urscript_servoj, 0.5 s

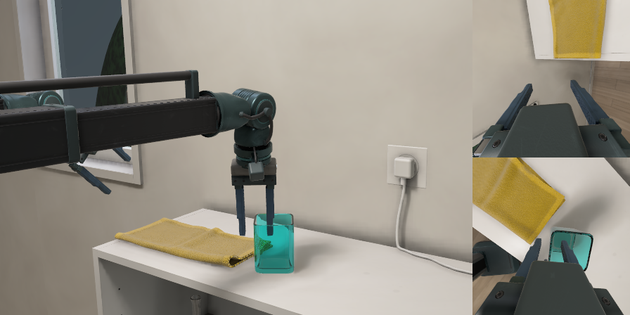R joints -36 223 226 7 -82 -44, 744 377 1027, 3 17 -98, 98 -18 0, 41. L joints 51 27 27 7 -45 -99, 456 644 1093, 51 49 -71, -50 -50 -71, 80. Torso joints 773. Camera 606 -622 1362, 10 98 -19, 99 -11 -3
servoj([-0.6343, 0.223, 0.226, 0.1224, -1.4382, -0.7657]) # right
rq_move(125) # right
servoj([0.8944, 0.027, 0.027, 0.1215, -0.7904, -1.7320]) # left
rq_move(0) # left
set_torso([0.773])

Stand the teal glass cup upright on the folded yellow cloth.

servoj([-0.6345, 0.223, 0.226, 0.1219, -1.4396, -0.7654]) # right
rq_move(252) # right
